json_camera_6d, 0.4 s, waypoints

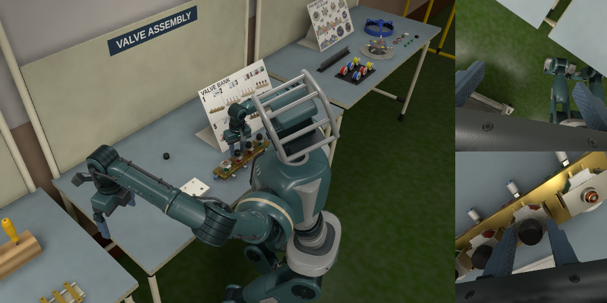R 41 -1 1739, 1 75 66, -88 32 -35, 38. L -294 179 1087, 0 75 66, 38 -61 69, 110. Base. Camera 2039, 0 -75 -66
{"right": {"position": [0.041, -0.001, 1.739], "rotation": [0.472, 0.577, -0.667, -0.882, 0.318, -0.349], "gripper": 0.038}, "left": {"position": [-0.294, 0.179, 1.087], "rotation": [-0.924, -0.252, 0.287, 0.382, -0.609, 0.695], "gripper": 0.110}, "base": [0.000, 0.000, 0.000]}

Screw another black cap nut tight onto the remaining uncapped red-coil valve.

{"right": {"position": [0.042, -0.001, 1.739], "rotation": [0.994, 0.066, -0.089, -0.111, 0.656, -0.747], "gripper": 0.038}, "left": {"position": [-0.294, 0.178, 1.087], "rotation": [-0.924, -0.252, 0.287, 0.382, -0.609, 0.695], "gripper": 0.110}, "base": [0.000, 0.000, 0.000]}
